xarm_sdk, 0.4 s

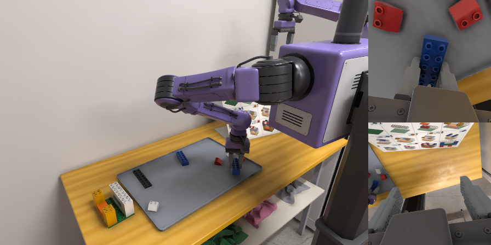R 496 -278 474, 0 0 -100, 0 -100 0, 94. L 303 120 42, 0 0 -100, -55 -83 0, 31. Base. Camera -330 700 640, 80 -42 -43, -47 -88 -2
right.set_servo_cartesian([495.6, -278.2, 473.7, 180.0, 0.0, 0.0])
right.set_gripper_position(850)
left.set_servo_cartesian([303.4, 120.4, 41.7, -179.8, 0.2, -33.6])
left.set_gripper_position(276)
base.move(0.0, 0.0, 0.0)

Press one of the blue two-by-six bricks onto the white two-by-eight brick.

right.set_servo_cartesian([495.3, -277.8, 474.1, 180.0, 0.0, 0.0])
left.set_servo_cartesian([323.6, 238.7, 74.6, -179.8, 0.2, -43.8])
left.set_gripper_position(0)
